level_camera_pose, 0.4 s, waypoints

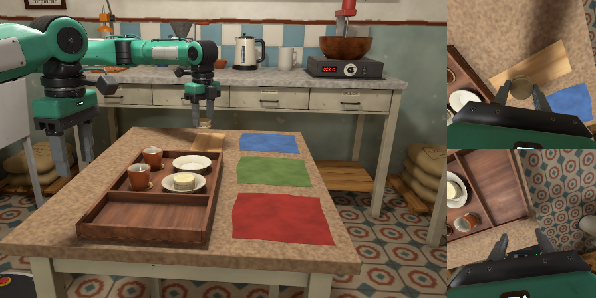R -260 233 575, 0 100 0, -22 0 -97, 60. L -61 286 1058, -1 100 0, 68 0 73, 47. Base. Camera 373, 0 34 94, 100 -1 0
R435558394500600500478500403060 L485571514499600500568500573047 B500500500

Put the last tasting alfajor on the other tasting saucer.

L481572474499600500568500573046
